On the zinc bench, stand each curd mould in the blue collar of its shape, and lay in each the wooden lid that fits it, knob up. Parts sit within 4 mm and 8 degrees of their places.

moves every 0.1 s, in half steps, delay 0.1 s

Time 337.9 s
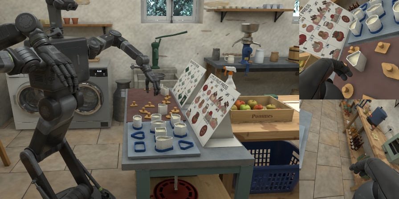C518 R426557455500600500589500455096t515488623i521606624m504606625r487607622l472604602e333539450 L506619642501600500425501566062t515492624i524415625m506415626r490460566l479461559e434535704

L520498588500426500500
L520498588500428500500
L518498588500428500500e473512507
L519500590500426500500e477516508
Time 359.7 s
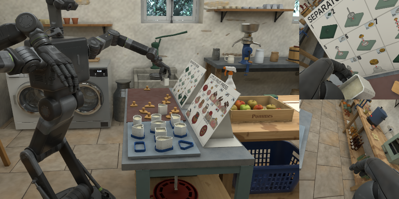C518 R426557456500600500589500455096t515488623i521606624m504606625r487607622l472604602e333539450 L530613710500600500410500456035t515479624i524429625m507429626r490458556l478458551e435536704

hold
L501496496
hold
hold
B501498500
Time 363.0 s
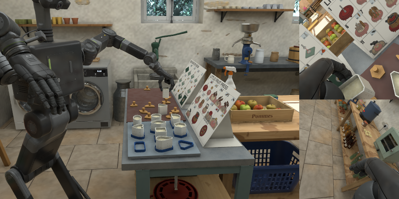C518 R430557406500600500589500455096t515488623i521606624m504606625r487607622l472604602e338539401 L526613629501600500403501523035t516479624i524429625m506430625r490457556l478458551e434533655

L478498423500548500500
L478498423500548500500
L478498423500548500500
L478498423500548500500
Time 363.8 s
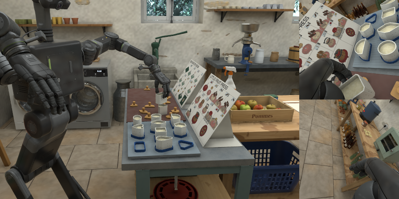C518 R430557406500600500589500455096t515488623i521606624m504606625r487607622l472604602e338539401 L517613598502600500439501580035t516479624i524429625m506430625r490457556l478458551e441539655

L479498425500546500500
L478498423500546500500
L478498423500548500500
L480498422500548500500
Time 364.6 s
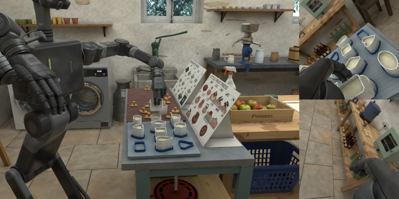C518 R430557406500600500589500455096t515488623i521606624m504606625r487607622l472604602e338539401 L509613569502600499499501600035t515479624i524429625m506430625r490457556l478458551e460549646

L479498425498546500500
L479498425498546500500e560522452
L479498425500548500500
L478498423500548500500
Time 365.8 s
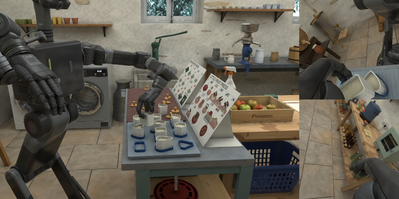C518 R431557406500600500589500455096t515488623i521606624m504606625r487607622l472604602e338539401 L495613522500600497584502554035t515479624i524429625m506430625r490457556l478458551e493562603

L478508427500548500500
L478514431500546498500
L481522435500542498500e510508401
L484532444500534500500e503510413
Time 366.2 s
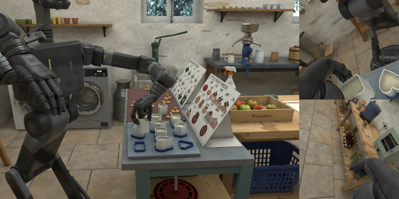C518 R431557405500600500589500455096t515488623i521606624m504606625r487607622l472604602e338539401 L491616507499600498597502524035t515479624i524429625m506430625r490457556l478458551e496565582

L487542458498528500500e496518429
L490546478498518500500e494520458
L496540493
L499522502
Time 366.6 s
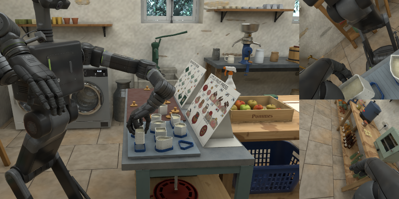C518 R431558405500600500589500455096t515488623i521606624m504606625r487607622l472604602e338539401 L489624499498600498600502507035t515479624i524429625m506429625r490457556l478458551e496569572

hold
L499498502
hold
hold
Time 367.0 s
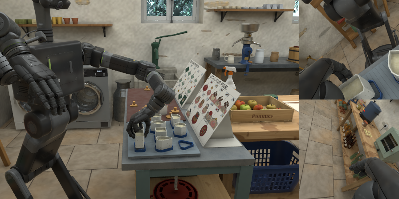C518 R431557406500600500589500455096t515488623i521606624m504606625r487607622l472604602e338539401 L489626499498600497600502507035t515479624i524429625m506429625r490457556l478458551e495569571

hold
hold
L500496506
L498496509
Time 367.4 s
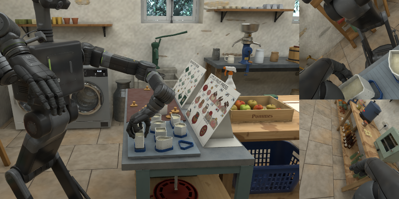C518 R431557405500600500589500455096t515488623i521606624m504606625r487607622l472604602e338539401 L489626499498600497600502507035t515479624i524429625m506429625r490457556l478458551e495569572

hold
hold
hold
L499498504502500500500
L500498506506502499500
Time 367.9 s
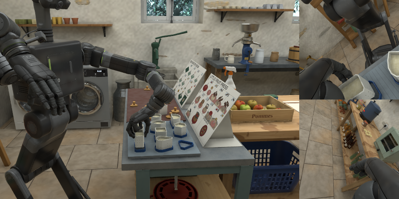C518 R431557405500600500589500455096t515488623i521606624m504606625r487607622l472604602e338539401 L489626500498600498600502507035t515479624i524429625m506429625r490457556l478458551e495569572

L501500506
L501502504
L500508502
L499514502
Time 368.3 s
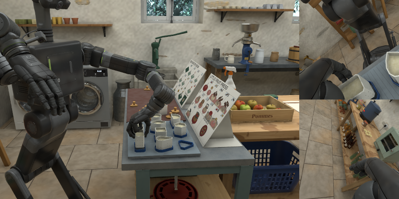C518 R431557405500600500589500455096t515488623i521606624m504606625r487607622l472604602e338539401 L489628501499600500600501506035t515479624i524429625m506429625r490457556l478458551e495569571

L499516502
L499516502
L499514502
L499510502
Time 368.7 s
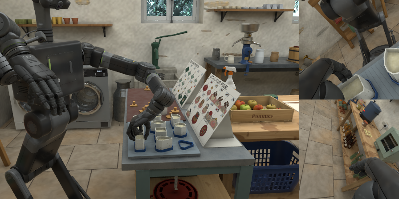C518 R431557405500600500589500455096t515488623i521606624m504606625r487607622l472604602e338539401 L489631501499600500600501506035t515479624i524429625m506430625r490457556l478458551e495571571

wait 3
L499498502t501491498i500505499m500504499
Lt500499500i500501500m500501500
Lt500501500i500499500m500499500
Lt500501500i500498500m500498500
Lt500501500i500497500m500497500
Lt500502500i500497500
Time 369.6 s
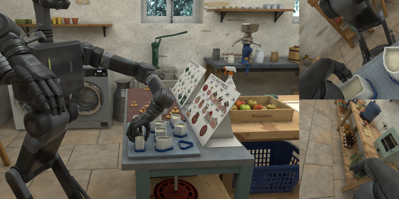C518 R431557405500600500589500455096t515488623i521606624m504606625r487607622l472604602e338539401 L489632501499600500600501506041t515482624i524426625m506426625r490457556l478458551e495572571

Lm500498500
Lt500501500r500501501l500500501
L500488502t500502500i500497500m500496500r500502503l500501504
L500468502r500501503l501503504
L503450514501494498500r500502506l500501504
L507444535502482500500r500501505l500500502
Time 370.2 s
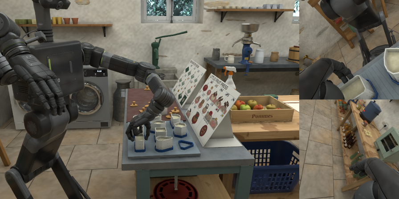C518 R431557405500600500589500455096t515488623i521606624m504606625r487607622l472604602e338539401 L489628501499600500600501506047t515484624i524423625m506422625r490458559l478460554e495569572

L515450558500472500500t500504500i500495500m500495500r500500504l500500502e506472581
L518464572498466500500t500510500i500490500m500490500r500500502e500476597
L520478580500462500500t500511500i500489500m500489500r500500502l501500502
L520490580500460500500
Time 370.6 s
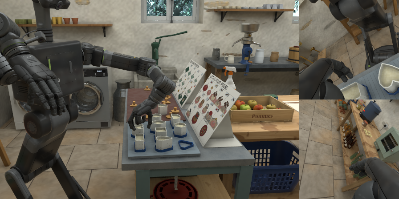C518 R431557406500600500589500455096t515488623i521606624m504606625r487607622l472604602e338539401 L492619512500600500597500526061t515491625i524415626m506415625r490459564l478461557e495565591

L520494578500460500500r500500502l500500502
L520496578500462500500
L520496578500462500500
L520498578500462500500l501500501
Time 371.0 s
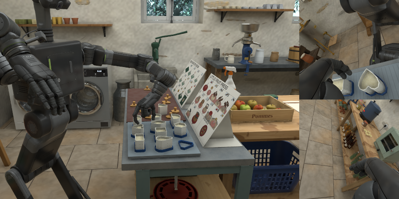C518 R430557406500600500589500455096t515488623i521606624m504606625r487607622l472604602e337539401 L496618528500600500585500552071t515496624i524410625m506410625r490459566l478460559e490563610

L522498577498460500500e459480583
L520500578499462502500e456480577
L520500578500462500500e454478571
L521500575500462500500
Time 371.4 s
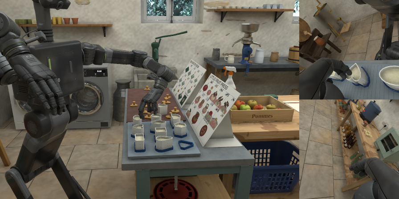C518 R430557406500600500589500455096t515488623i521606624m504606625r487607622l472604602e338539401 L500618544499600499568501573071t515497624i524410625m506410625r490459566l479460560e481559627

L521498575500460500500
L522498577500460500500
L520500578500462500500
L521500575500462500500
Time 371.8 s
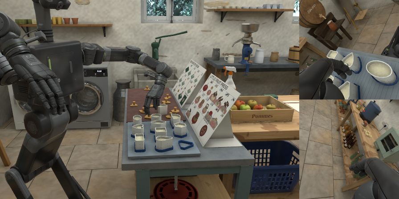C518 R430557406500600500589500455096t515488623i521606624m504606625r487607622l472604602e338539401 L505618559500600499545501589071t515497624i524410625m506410625r490459566l479460560e470555639

L521498575502462500500
L521498575502462500500
L519498576500462500500
L521500575500462500500
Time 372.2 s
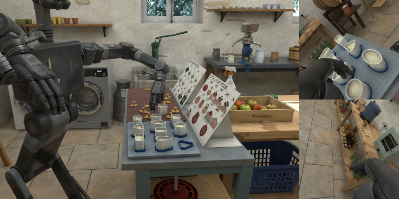C518 R430557406500600500589500455096t515488623i521606624m504606625r487607622l472604602e338539401 L509618577500600500516500599071t515497624i524410625m506410625r490459566l479460560e459550647

L521500575500460500500
L521500575500460500500
L522500577500460500500
L521500575502462500500
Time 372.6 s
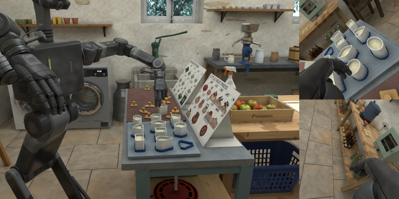C518 R430557406500600500589500455096t515488623i521606624m504606625r487607622l472604602e338539401 L513618590500600499491501600071t515497624i524410625m506410625r490459566l479460560e450545651

L522502573502462500500
L521502567500466500500
L518506562500468500500
L515508552500472500500
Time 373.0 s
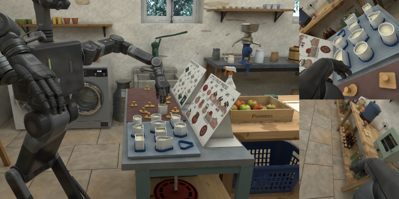C518 R430557406500600500589500455096t515488623i521606624m504606625r487607622l472604602e338539401 L517619605500600500466500594071t515497624i524410625m506410625r490459566l479460560e445541653

L511514536502480500500
L506524517
L501524504
L501514498500500500500
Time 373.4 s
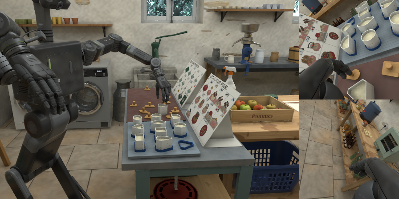C518 R430557406500600500589500455096t515488623i521606624m504606625r487607622l472604602e338539401 L519623612500600500455500589071t515497624i524410625m506410625r490459566l479460560e445541653

hold
hold
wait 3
L501498496
L502498493
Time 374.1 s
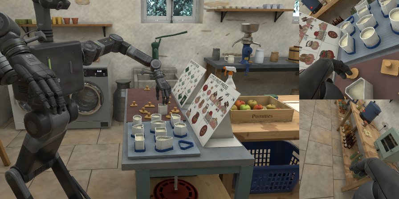C518 R430557406500600500589500455096t515488623i521606624m504606625r487607622l472604602e338539401 L519624612500600500455500589071t515497624i524410625m506410625r490459566l479460560e445541653

hold
hold
hold
L500506502
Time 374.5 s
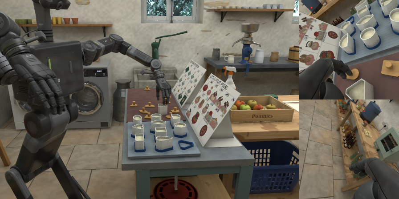C518 R430557406500600500589500455096t515488623i521606624m504606625r487607622l472604602e338539401 L519624611500600500455500589071t515497624i524410625m506410625r490459566l479460560e445541653

L499516504
L499526502
L500530502t500497500i500503500m500503500
L500530500t500492500i500508500m500508500
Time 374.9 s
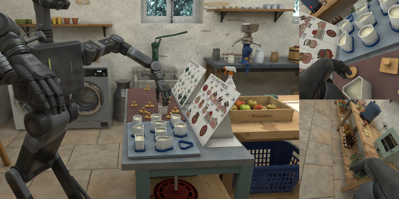C518 R430557406500600500589500455096t515488623i521606624m504606625r487607622l472604602e338539401 L519628612500600500455500589070t515496624i524411625m506410625r490459566l479460560e447543653

L500528500t500488500i500512500m500512500
L500522498t500489500i500512500m500512500
L501516498t500489500m500512500
Lt500497500i499501500m500501500r500500499
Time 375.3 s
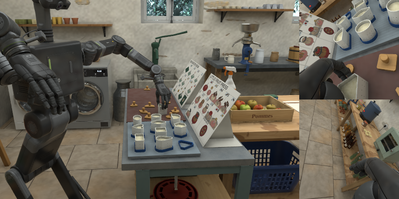C518 R430557406500600500589500455096t515488623i521606624m504606625r487607622l472604602e338539401 L519633612500600500455500589052t515489625i524422626m506422626r490459566l479460560e448544652

Lt501489499i499503500m500502499r500500497l500500498
L500504502t502481498i499506499m500506498
Lt502481497i499508498m500508497r500500497l500500497
Lt501480497i499511499m500511498r500500497
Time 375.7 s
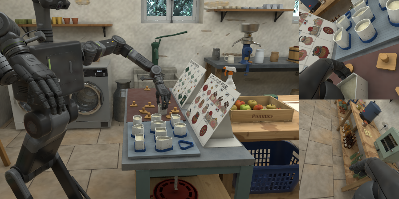C518 R430557406500600500589500455096t515488623i521606624m504606625r487607622l472604602e338539401 L519633612500600500455500589050t515486624i524421625m506421625r490460563l479460557e449544652

Li499511499r500500497l501499498
Lr500500497l501499498
L500500500r500500497l500499498
L500488500
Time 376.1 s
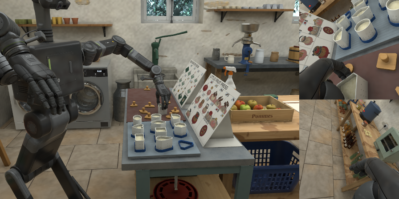C518 R430557406500600500589500455096t515488623i521606624m504606625r487607622l472604602e338539401 L519633612500600500455500589050t515487624i524421626m507421626r490460560l479459555e448544652

L500472500r500499497l500500498
L501446498
L501430498l500499498
L500428498e475488508
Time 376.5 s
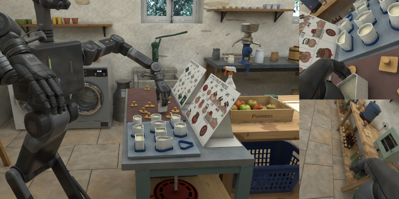C518 R430557406500600500589500455096t515488623i521606624m504606625r487607622l472604602e338539401 L519624612500600500455500589050t515487624i524421626m507421626r490459557l479459552e445541653

L500442498r499499499l500499498e479494507
L501464498
hold
hold
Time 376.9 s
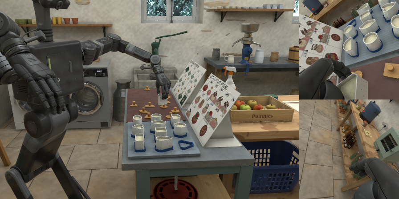C518 R430557406500600500589500455096t515488623i521606624m504606625r487607622l472604602e337539401 L519617612500600500455500589050t515487624i524421626m507421626r490458556l478458551e442540654

hold
hold
L503492479
L508484457500498500500
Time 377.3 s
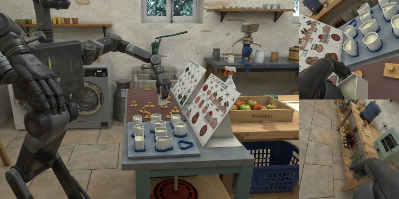C518 R430557406500600500589500455096t515488623i521606624m504606625r487607622l472604602e338539401 L519616611500600500455500589050t515487624i524421626m507421626r490458556l478458551e443540654

L513478431
L520478415500496500500
L522482400
L524486391500496498500
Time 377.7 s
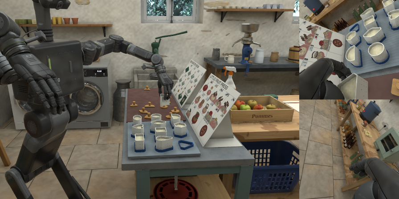C518 R430557406500600500589500455096t515488623i521606624m504606625r487607622l472604602e337539401 L523613595500600500453500588050t515487624i524421626m507421626r490458556l478458551e449543652

L523490385500496498500
L523494387500496498500
L523498387500496500500
L523498387500494500500
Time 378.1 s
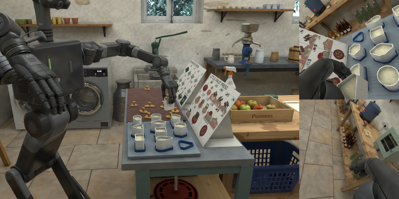C518 R430557406500600500589500455096t515488623i521606624m504606625r487607622l472604602e338539401 L527612572501600500451500587050t515487624i524421626m507421626r490458556l478458551e461550645

L523498385
L521496387500496498500
L524496389500496498500
L522498389500494498500e564526426
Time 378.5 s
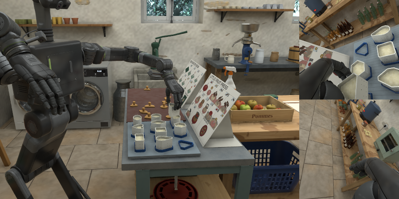C518 R431557406500600500589500455096t515488623i521606624m504606625r487607622l472604602e338539401 L532612549501600500448500585050t515487624i524421626m507421626r490458556l478458551e475558633

L522498389e564518418
L522498389501496498500
L522502389501496498500
L520508392500496498500
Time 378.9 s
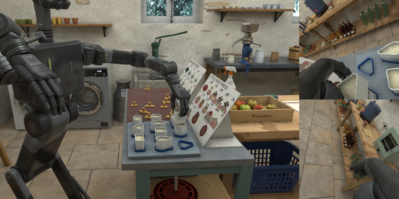C518 R431557406500600500589500455096t515488623i521606624m504606625r487607622l472604602e338539401 L537612526501600501445500584050t515487624i524421626m507421626r490458556l478458551e487562615

L520520398500496500500
L517530411500496500500
L512540435
L508548459498498499500
